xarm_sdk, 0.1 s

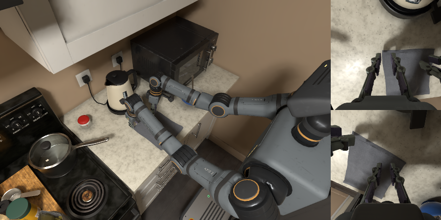R 645 -32 960, -1 15 -99, 42 -90 -14, 22. L 668 93 960, 19 -9 -98, -5 -100 8, 26. Camera 181 463 1816, 38 -50 -78, -76 -65 4
right.set_servo_cartesian([645.4, -32.1, 960.3, -171.9, -3.0, 24.4])
right.set_gripper_position(174)
left.set_servo_cartesian([668.4, 93.5, 960.4, 175.2, -11.4, -1.8])
left.set_gripper_position(207)

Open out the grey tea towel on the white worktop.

right.set_servo_cartesian([645.4, -30.2, 946.9, -174.0, -3.0, 24.5])
left.set_servo_cartesian([676.3, 92.8, 947.1, 178.0, -14.3, -2.5])
